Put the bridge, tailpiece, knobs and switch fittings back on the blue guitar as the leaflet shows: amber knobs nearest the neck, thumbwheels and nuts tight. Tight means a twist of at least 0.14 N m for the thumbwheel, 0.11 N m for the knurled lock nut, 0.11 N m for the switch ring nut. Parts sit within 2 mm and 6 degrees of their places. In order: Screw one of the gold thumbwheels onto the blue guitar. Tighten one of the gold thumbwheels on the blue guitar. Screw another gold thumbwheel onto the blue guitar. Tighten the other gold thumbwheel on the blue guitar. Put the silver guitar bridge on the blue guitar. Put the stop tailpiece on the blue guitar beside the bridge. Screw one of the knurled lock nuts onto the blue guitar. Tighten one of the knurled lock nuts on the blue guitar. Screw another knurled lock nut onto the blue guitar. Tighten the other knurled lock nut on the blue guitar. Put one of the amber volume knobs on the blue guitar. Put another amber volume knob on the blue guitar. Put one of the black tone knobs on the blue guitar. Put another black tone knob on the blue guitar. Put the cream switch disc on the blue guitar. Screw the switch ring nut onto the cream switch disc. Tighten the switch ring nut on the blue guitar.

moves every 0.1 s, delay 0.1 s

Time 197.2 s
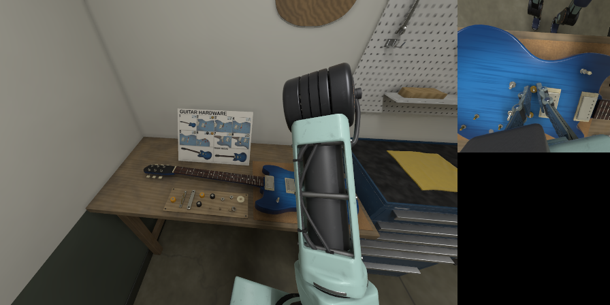C542 R584655357500600499402500479016e535528311 E515542

R500500500500502500500
R500500500500502500500
R500500500500503500500
hold
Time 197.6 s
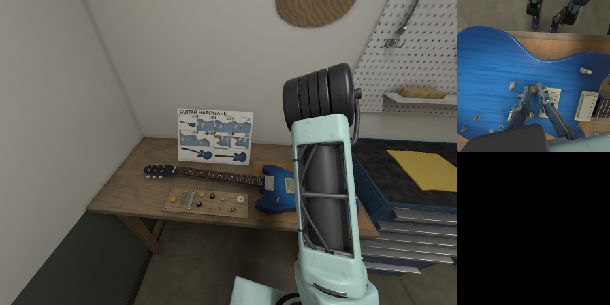C542 R584655357500600499402500481016e534528311 E515542

R500500500500502500500
R500501500
R500501500500502500500
hold
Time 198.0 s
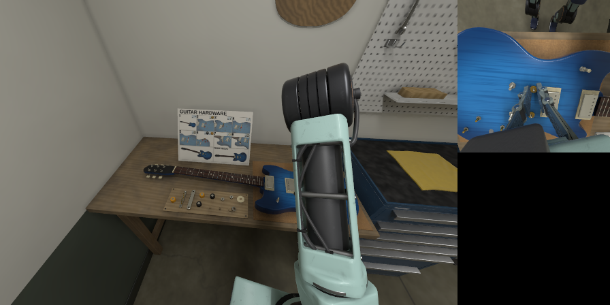C542 R584655357500600499401500483016e534528311 E515542

hold
hold
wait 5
R500500500500501500515
R500500500500501500505
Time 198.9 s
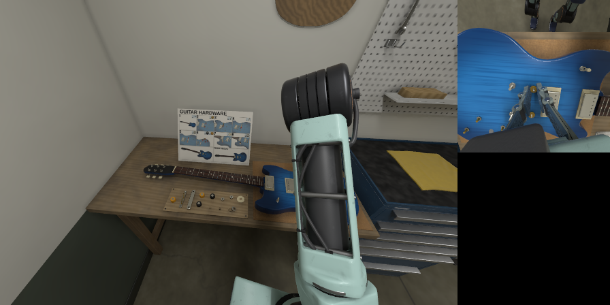C542 R584655357500600499401500484017e534528311 E515542

R500500500500500500500
hold
hold
R499497500
R499493500
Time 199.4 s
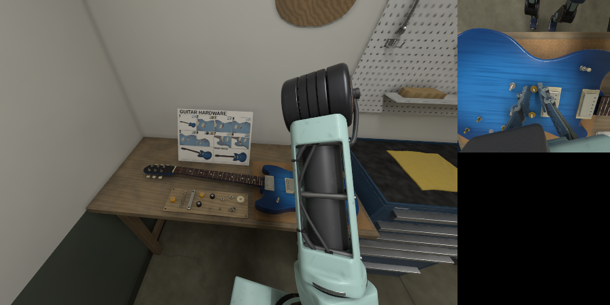C542 R584654357500600499401500484021e534528311 E515542

R500488500
R500486500
R500490500
hold
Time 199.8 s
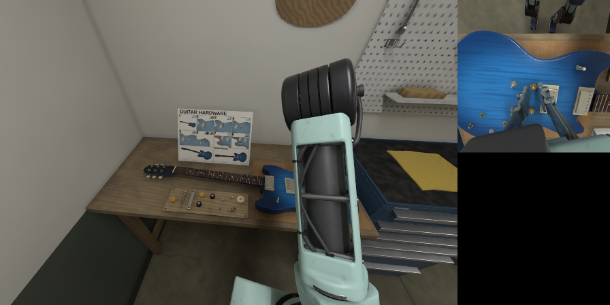C542 R583649357500600499401500484021e533526308 E515542

hold
R500491500500498500500
R498482500500495500500
R494481500500490500500
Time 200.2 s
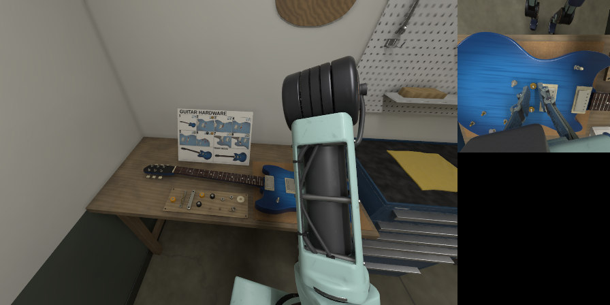C542 R583647356500600499402500482021e533524306 E515542

R488486500500485500500
R482490501500482500500
R480494500500482500500
R478496500500483500500
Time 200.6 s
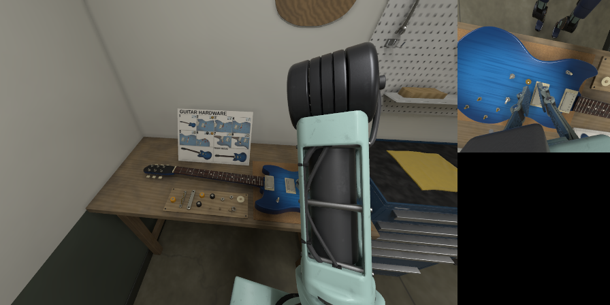C542 R577641357500600500408500460021e531520301 E515542

R477496500499483501500
R475497500499482500500
R474499500500482500500
R471500500500482500500
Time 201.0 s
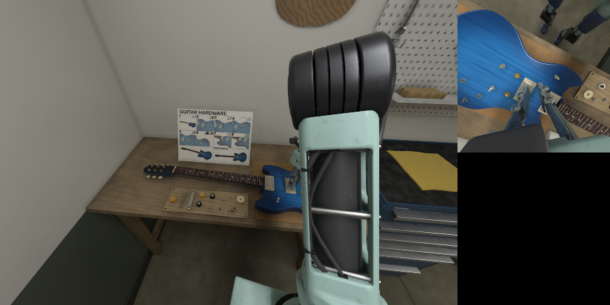C542 R567639357501600499422500437021e529517296 E515542

R471500500500482501500
R469500500500482501500
R469500499500483500500
R468500498500483500500
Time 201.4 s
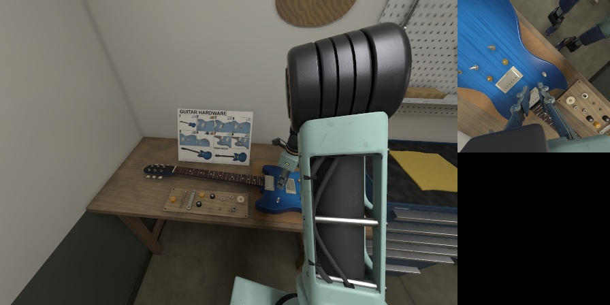C542 R554639357500600499442500419021e526515293 E515542

R467499499500482501500
R467500499500482501500
R465501498500482500500
R463501498500483500500
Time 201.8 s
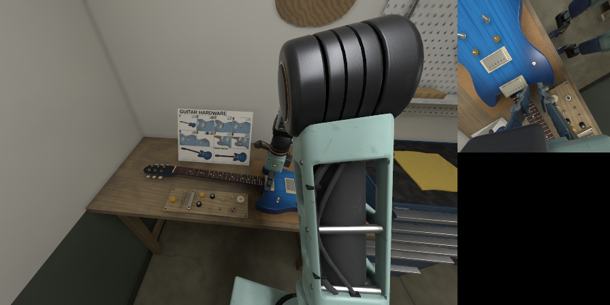C542 R539639356500600500466500406021e523514290 E515542

R461500499500483501500
R462499501500482501500
R462500501500482500500
R461500500500483500500
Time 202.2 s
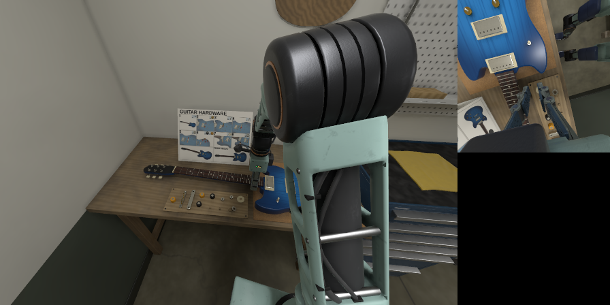C542 R523639356500600500492500400021e519514288 E515542

R459500499500482500500
R461500499500482501500
R462500500500483501500
R462499500500483501500
